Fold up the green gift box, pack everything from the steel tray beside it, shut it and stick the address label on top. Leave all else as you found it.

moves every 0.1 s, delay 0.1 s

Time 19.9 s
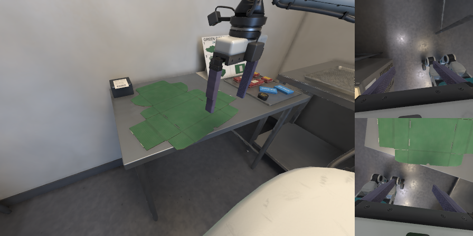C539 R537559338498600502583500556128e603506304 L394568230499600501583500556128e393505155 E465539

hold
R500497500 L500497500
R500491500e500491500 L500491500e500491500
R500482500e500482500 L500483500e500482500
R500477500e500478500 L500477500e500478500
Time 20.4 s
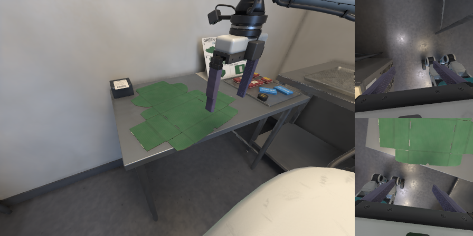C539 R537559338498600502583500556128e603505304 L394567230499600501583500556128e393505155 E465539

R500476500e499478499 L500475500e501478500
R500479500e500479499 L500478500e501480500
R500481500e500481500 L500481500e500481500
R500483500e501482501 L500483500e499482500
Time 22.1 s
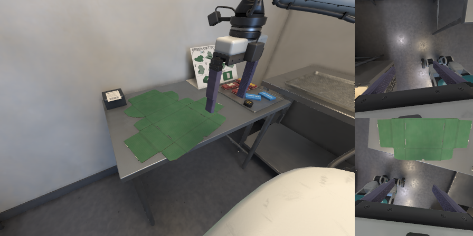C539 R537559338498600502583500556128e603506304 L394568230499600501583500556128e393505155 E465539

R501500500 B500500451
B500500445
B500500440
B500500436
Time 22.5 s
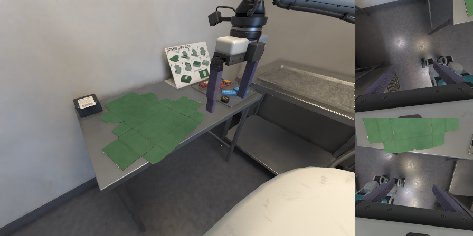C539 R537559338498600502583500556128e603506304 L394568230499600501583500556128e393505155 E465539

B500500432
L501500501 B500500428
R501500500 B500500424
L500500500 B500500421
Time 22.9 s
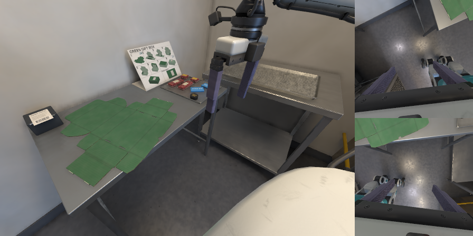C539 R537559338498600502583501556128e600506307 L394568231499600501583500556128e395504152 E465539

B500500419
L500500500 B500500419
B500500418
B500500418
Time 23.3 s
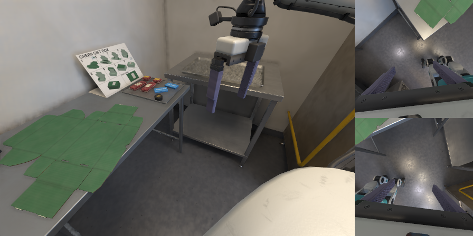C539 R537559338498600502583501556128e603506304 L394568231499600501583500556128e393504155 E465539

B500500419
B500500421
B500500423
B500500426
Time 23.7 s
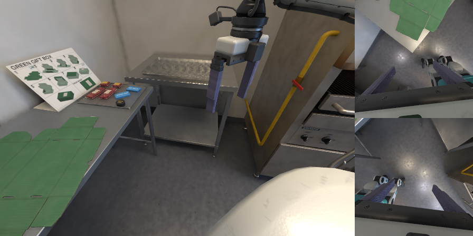C539 R537559338498600502583501556128e601506307 L394568231499600501583500556128e395504152 E465539

B500500429
B500500433
B500500438
B500500444
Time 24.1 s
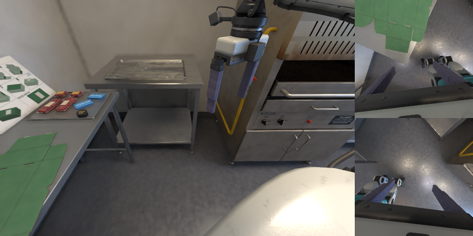C539 R537559338498600502583501556128e603506304 L394568231499600501583500556128e393504155 E465539

B500500449
R499500500 L500500499 B500500455
B500500462
B500500469
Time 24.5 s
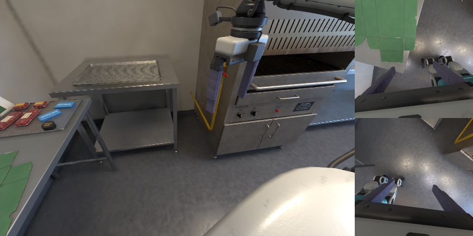C539 R537559338498600502583501556128e603506304 L394568230499600501583500556128e393504155 E465539

B500500475
B500500482
R499500500 L499500499 B500500490
B501500497
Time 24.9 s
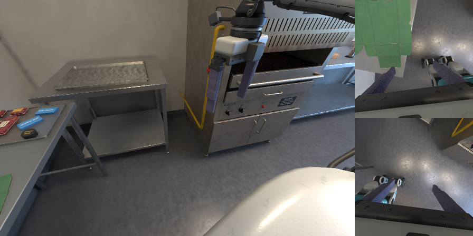C539 R537559338498600502583500556128e603506304 L394568230499600501583500556128e393505155 E465539

B507500500
B516500501
B525500500
B533500500
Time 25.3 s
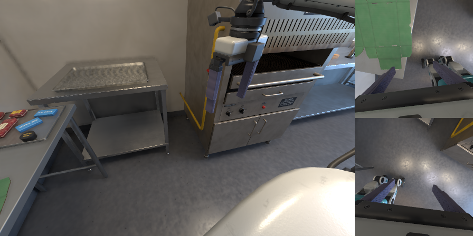C539 R537559338498600502583500556128e603506304 L394568230499600501583500556128e393505155 E465539

B541500500
B549500500
B555500500
B559500500
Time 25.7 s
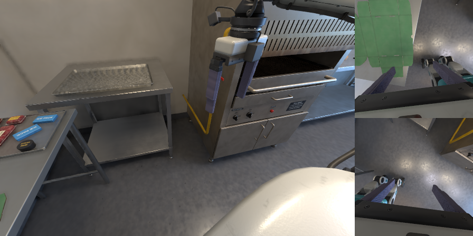C539 R537559338498600502583500556128e604506302 L394568230499600501583500556128e395505152 E465539

B563500500
B566500500
B568500500
B568500500
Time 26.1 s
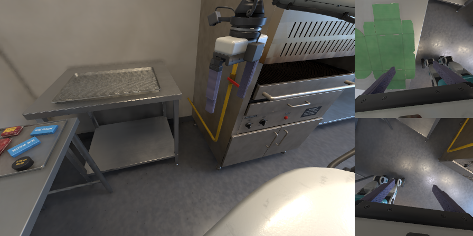C539 R537559338498600502583500556128e603506304 L394568230499600501583500556128e393505155 E465539

B567500500
B564500500
B561500500
B556500500
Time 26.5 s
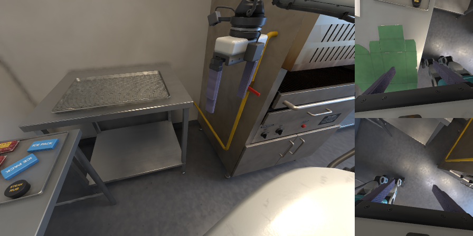C539 R537559338499600502583500556128e603506304 L394568230499600501583500556128e393505155 E465539

B551500500
B544500500
B536500500
B528500500
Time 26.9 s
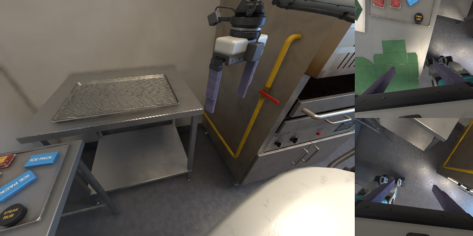C539 R537559338499600501583500556128e603506304 L394568230499600501583500556128e393505154 E465539

B520500500
B511500500
B503500501
B500500506
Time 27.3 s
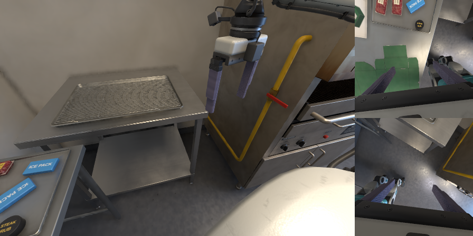C539 R537559338499600501583500556128e603506304 L394568230499600501583500556128e393505155 E465539

B500500513
B500500521
R499500501 B500500528
L500500499 B500500534
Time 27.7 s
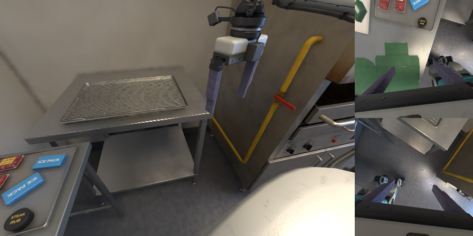C539 R537559338499600502583500556128e603506304 L394568230499600501583500556128e393505155 E465539

B501500541
R499500500 B501500547
L500500500 B500500553
B500500558
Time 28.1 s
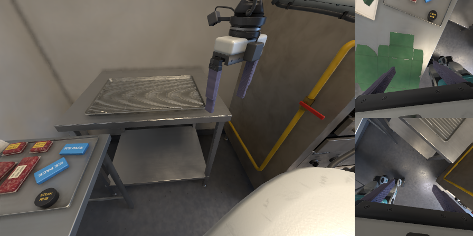C539 R537559338499600502583500556128e604506302 L394568230499600501583500556128e392505157 E465539

B500500563
R499500500 B500500568
B500500572
L500500499 B500500575
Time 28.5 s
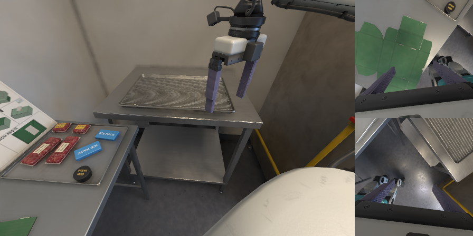C539 R537559338499600501583500556128e605505302 L394568230499600501583500556128e392505158 E465539

B500500577
B500500579
B500500581
B500500582
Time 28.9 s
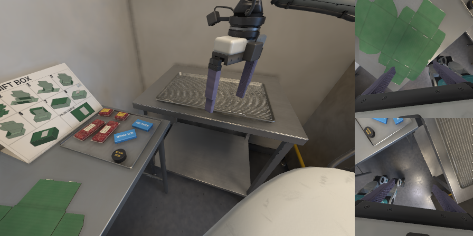C539 R536559338499600501583500556128e605505301 L394568230499600501583500556128e391506158 E465539

B500500583
B500500582
B500500581
B500500579
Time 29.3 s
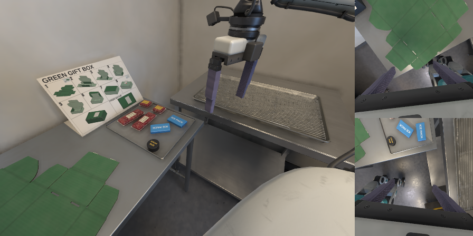C539 R537559338499600501583500556128e602505304 L394568230499600501583500556128e393506154 E465539

B500500576
B500500573
B500500570
B500500566
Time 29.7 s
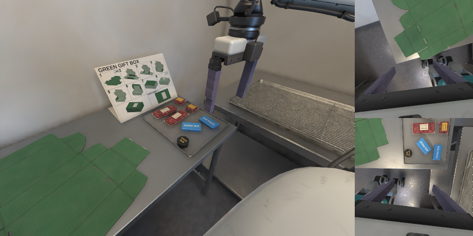C539 R537559338499600501583500556128e602505304 L394568230499600502583500556128e393506154 E465539

B500500561
B500500556
B500500550
B500500544
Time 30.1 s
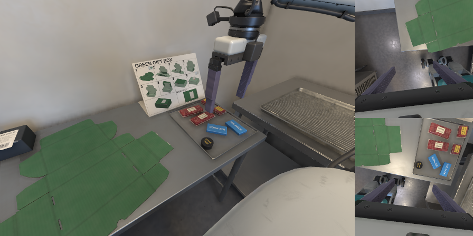C539 R537559338499600501583500556128e602505304 L394568230499600501583500556128e393506154 E465539

B500500538
R501500500 L500500501 B500500532
B500500524
B500500517
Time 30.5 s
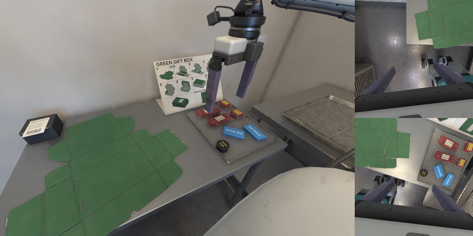C539 R537559338499600502583500556128e602505304 L394568230499600501583500556128e393505155 E465539

R501500500 B500500510
hold
hold
hold
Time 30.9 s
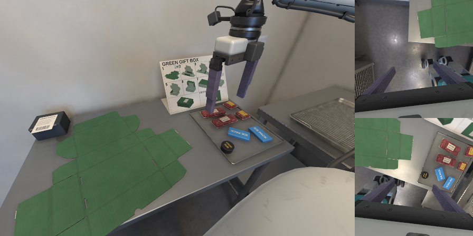C539 R537559338499600502583500556128e603506304 L394568230499600501583500556128e393505155 E465539

E508509
E523524
E534535
E529530
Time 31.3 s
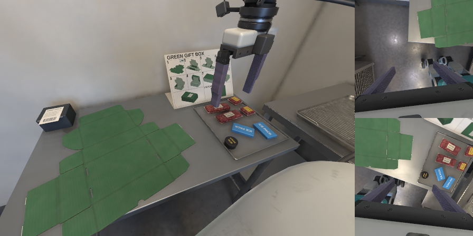C544 R545557335499600502586500550128e608504297 L395566238499600501587500550128e388503163 E470544

hold
hold
hold
hold
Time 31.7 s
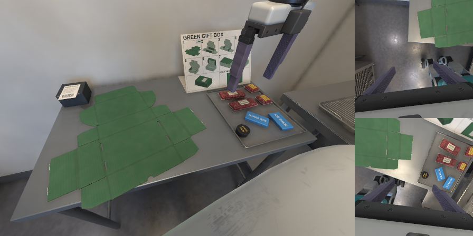C547 R551556333499600502589500545128e612503291 L395565245499600501589500545128e384502171 E473547

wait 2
B500500501
B505500507
B514500517
B519500523
B514500517
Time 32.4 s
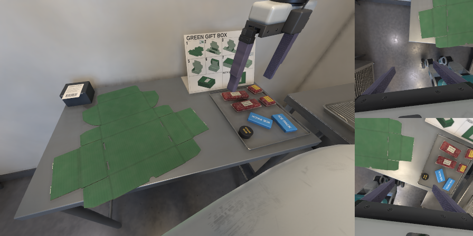C547 R551556333499600502589500545128e610503293 L395565245499600502589500545128e384502171 E473547

hold
hold
hold
hold
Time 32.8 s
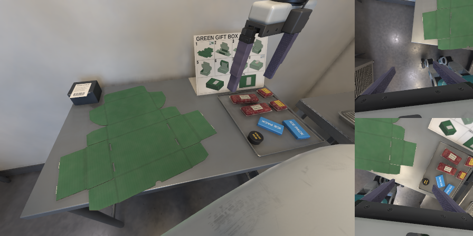C547 R551556333499600502589500545128e612503291 L395565245499600501589500545128e384502171 E473547

hold
hold
hold
L501500500
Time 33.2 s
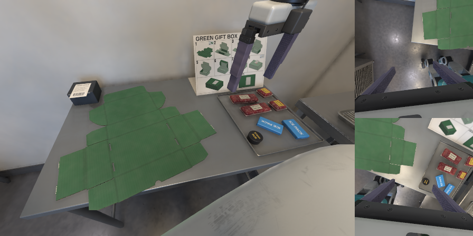C547 R551556333499600502589500545128e612503291 L395565245499600501589500545128e384502171 E473547

L503501502501499498500
L508502505503496495500
L514502507505494491500e499506494
L521502510507492487500e500507492
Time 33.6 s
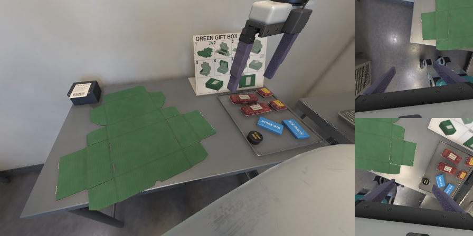C547 R551556333499600502589500545128e612503291 L398565246505600504587494548128e384504169 E473547

L526500515508489483500e498511492
L531496519509486479500e497515491
L535491523510484475500e496519491
L537484527510482471500e495522492
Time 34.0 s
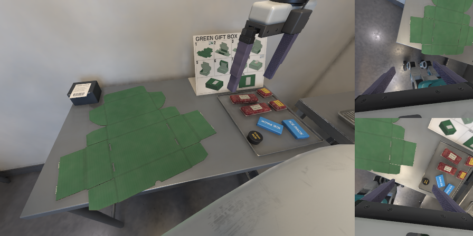C547 R551556333499600502589500545128e612503291 L411565254530593520571464561128e383510165 E473547

L538475531509480467500e495523491
L536466534508478463500e495526493
L532456536506477458500e494529495
L525446538504477453500e493531498
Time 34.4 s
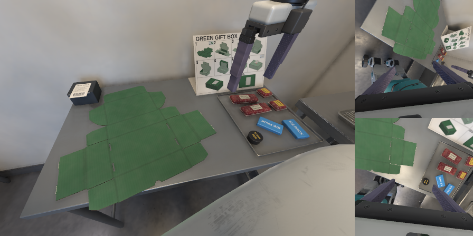C547 R551556333499600502589500545128e612503291 L428552267562564546521431569128e381520162 E473547

L514440538501478449500e492535502
L503439538496480446500e491535506
L492441538492482443500e490532511
L482449540487484440500e492532514
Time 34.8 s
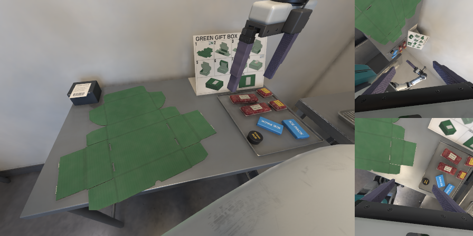C547 R551556333499600502589500545128e612503291 L433526284573511568446448566128e377534165 E473547

Re500499500 L475462542482488439500e491530521
L473480544478491439500e491525525
L477497549472494437500e491524532
L486519550467497441500e492520535
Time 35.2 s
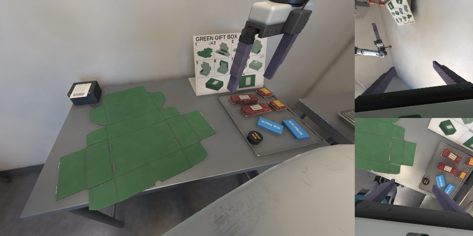C547 R551556333499600502589500545128e612503291 L424512302551475582425534557128e373546176 E473547

L497537548464498447500e494515539
L509550544462499453500e495509541
L519560538460499461500e496503542
L522564531459497469500e498496544
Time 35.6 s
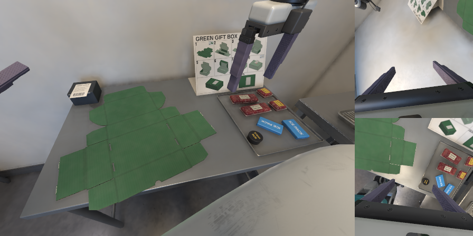C547 R551556333499600502589500545128e612502291 L424529323535493594478596515128e371550194 E473547

L524564521460496477500e500491543
L522560512462495484500e501485540
L519553503463495491500e504480541
L515546495465495496500e507477540
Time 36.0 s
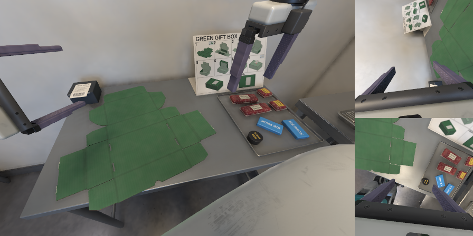C547 R551556333499600502589500545128e612503291 L434556331533537587511590457128e372544212 E473547

L511538488467495500500e507475536
Re501499499 L507531482470495503500e510472532
L504523478472495506500e512471530
L501517475474495507500e513471526
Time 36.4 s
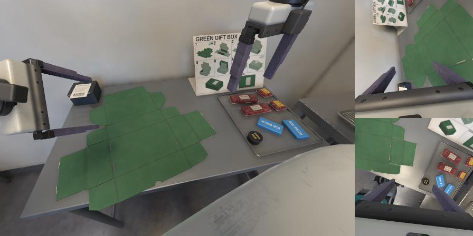C547 R551556333499600502589500545128e612502291 L438573325526574561515560421128e376533226 E473547

L498510473476496508500e513471521
L496505473479496508500e513475518
L496501474482496508500e513477515
L495499476484496508500e512479512
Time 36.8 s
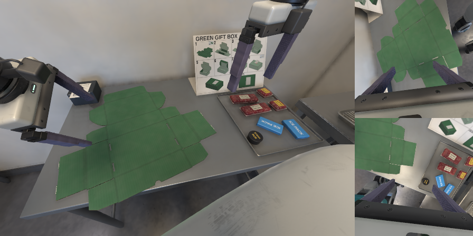C547 R551556333499600502589500545128e612502291 L437577315515592536516534407128e380524232 E473547

L495496479486497507500e511481510
L496495482489497506500e510484508
L496496486492498505500e508488506
L497497490494499504500e506492504
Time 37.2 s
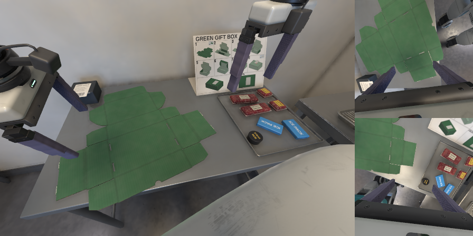C547 R551556333499600502589500545128e612502291 L435576305503599517518516403128e385515236 E473547

L498497494496499502500
hold
hold
hold
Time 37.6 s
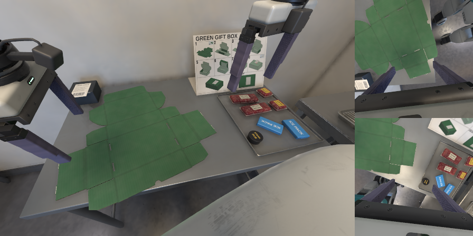C547 R551556333499600502589500545128e612502291 L434574302499599511519510402128e386513237 E473547

hold
R499501499499501501500
R497502496498502502500
R495504492496504503500
R493506489495506504500
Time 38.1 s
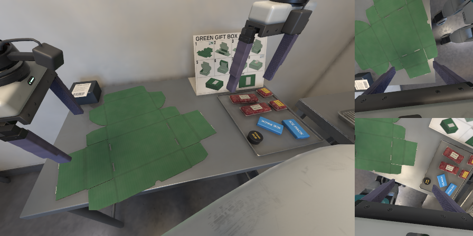C547 R550557331496600499591504542128e612503291 L434574302499599511519511402128e386513237 E473547

R490507486493508505500e502502499
R488507483491510506500e502501498
R486506479488512507500e503503498
R483506475486514508500e504505498
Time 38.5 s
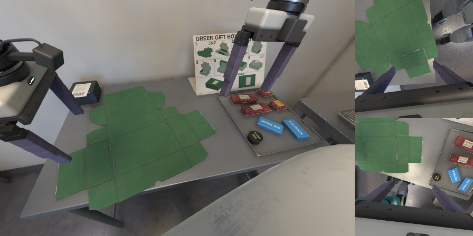C547 R545560324486598486595517526128e614504290 L434575303499599511519511402128e386513237 E473547

R480504473484517508500e505506498
R478502471481519508500e505507498
R475498469478520508500e506508498
R473494469475522508500e506509498
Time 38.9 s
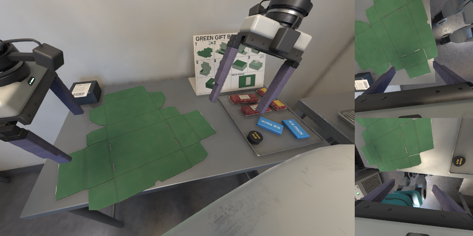C547 R535561311468588466595531492128e616507289 L434575302499599511519510402128e386513237 E473547

R472489469472523507500e506509498
R471483470468524506500e506511498
R470478474464525505500e507512498
R470472479461526503500e507512497
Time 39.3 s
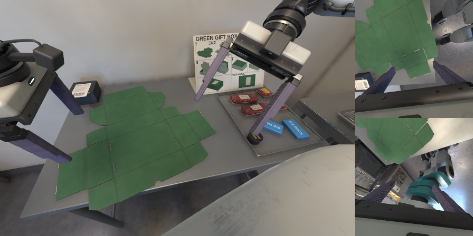C547 R524556299447567448582526450128e618510289 L434575302500599511519510402128e386513237 E473547

R470467484457525502500e506513498
R472463491452524501500
R474460501448522499500
R477460511445520498500e505516500
